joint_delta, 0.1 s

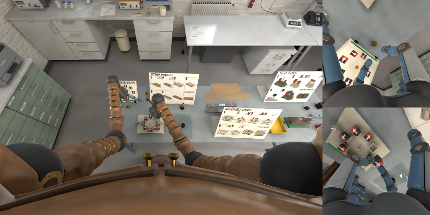R joints -69 7 42 88 -5 -90 115, 523 27 120, 5 2 -100, 4 -100 -2, 18, tips 0 -19 177, 116 0 177, 0 18 177, -116 0 177. L joints -9 16 22 79 -6 -93 -13, 646 324 134, 0 0 -100, -100 0 0, 45, tips 0 32 178, 146 0 158, 0 -32 179, -146 0 157. Torso joints 741. Base. Head 0 63. Camera 100 2 1105, 45 0 -89, 0 -100 0

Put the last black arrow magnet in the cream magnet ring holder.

R500516494460490532521485t500527483i500500500m500464474r500500500 L500500500500500500500501t500500500i499500500m500500500r500500501 B500500500
